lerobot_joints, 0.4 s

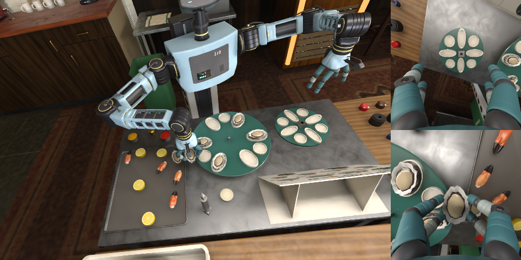R joints 76 68 -76 123 -93 95 -25, 397 -253 120, -1 -1 -100, -19 -98 1, 38, tips 19 -27 130, 19 27 131, -19 27 131, -19 -27 131. L joints 110 68 -88 98 -80 109 -59, 451 355 272, 0 0 -100, 0 -100 0, 112, tips 19 66 131, 19 -66 131, -19 -66 131, -19 66 131. Torso joints 657. Base. Camera 864 -310 824, -63 14 -77, 39 91 -15
{"right_j1.pos": 76.3, "right_j2.pos": 68.2, "right_j3.pos": -75.8, "right_j4.pos": 123.0, "right_j5.pos": -93.4, "right_j6.pos": 94.5, "right_j7.pos": -25.2, "right_grip.pos": 34, "right_thumb_x.pos": 18.8, "right_thumb_y.pos": -27.1, "right_thumb_z.pos": 130.4, "right_index_x.pos": 18.6, "right_index_y.pos": 27.1, "right_index_z.pos": 130.8, "right_middle_x.pos": -18.6, "right_middle_y.pos": 26.6, "right_middle_z.pos": 130.6, "right_ring_x.pos": -18.6, "right_ring_y.pos": -26.7, "right_ring_z.pos": 130.6, "left_j1.pos": 110.0, "left_j2.pos": 68.2, "left_j3.pos": -88.3, "left_j4.pos": 97.8, "left_j5.pos": -79.6, "left_j6.pos": 108.9, "left_j7.pos": -58.5, "left_grip.pos": 100, "left_thumb_x.pos": 18.6, "left_thumb_y.pos": 66.1, "left_thumb_z.pos": 131.0, "left_index_x.pos": 18.6, "left_index_y.pos": -66.1, "left_index_z.pos": 131.0, "left_middle_x.pos": -18.6, "left_middle_y.pos": -66.1, "left_middle_z.pos": 131.0, "left_ring_x.pos": -18.6, "left_ring_y.pos": 66.1, "left_ring_z.pos": 131.0, "t1.pos": 657.3, "forward.pos": 0.0, "left.pos": 0.0, "turn_left.pos": 0.0}

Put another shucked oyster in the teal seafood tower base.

{"right_j1.pos": 78.8, "right_j2.pos": 47.3, "right_j3.pos": -77.1, "right_j4.pos": 111.2, "right_j5.pos": -95.5, "right_j6.pos": 97.0, "right_j7.pos": -24.9, "right_grip.pos": 21, "right_thumb_x.pos": 18.6, "right_thumb_y.pos": -17.7, "right_thumb_z.pos": 128.1, "right_index_x.pos": 18.6, "right_index_y.pos": 10.5, "right_index_z.pos": 126.3, "right_middle_x.pos": -18.6, "right_middle_y.pos": 11.0, "right_middle_z.pos": 126.0, "right_ring_x.pos": -18.6, "right_ring_y.pos": -10.9, "right_ring_z.pos": 125.9, "left_j1.pos": 110.0, "left_j2.pos": 68.2, "left_j3.pos": -88.3, "left_j4.pos": 97.8, "left_j5.pos": -79.5, "left_j6.pos": 109.0, "left_j7.pos": -58.5, "left_grip.pos": 100, "left_thumb_x.pos": 18.6, "left_thumb_y.pos": 66.1, "left_thumb_z.pos": 131.0, "left_index_x.pos": 18.6, "left_index_y.pos": -66.1, "left_index_z.pos": 131.0, "left_middle_x.pos": -18.6, "left_middle_y.pos": -66.1, "left_middle_z.pos": 131.0, "left_ring_x.pos": -18.6, "left_ring_y.pos": 66.2, "left_ring_z.pos": 131.0, "t1.pos": 657.2, "forward.pos": 0.0, "left.pos": 0.0, "turn_left.pos": 0.0}
